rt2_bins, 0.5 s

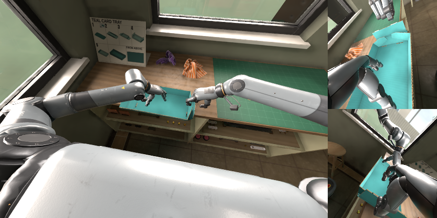R 450 -99 922, 0 17 -99, 4 99 17, 28, tips 17 16 108, 27 77 109, 6 44 75, -13 40 67. L 476 124 865, -8 9 -99, -61 78 12, 96, tips 17 13 122, 29 -106 123, 6 -107 124, -18 -107 121. Base. Head 10 60. Camera 116 11 1421, 49 9 -87, 17 -98 0

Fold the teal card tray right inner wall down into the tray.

0 128 128 128 128 128 128 179 128 128 128 128 128 128 128 128 128 128 128 128 118 125 130 135 134 189 0 128 128 128 128 128 128 128 128 128 128 128 128 128 128 128 128 128
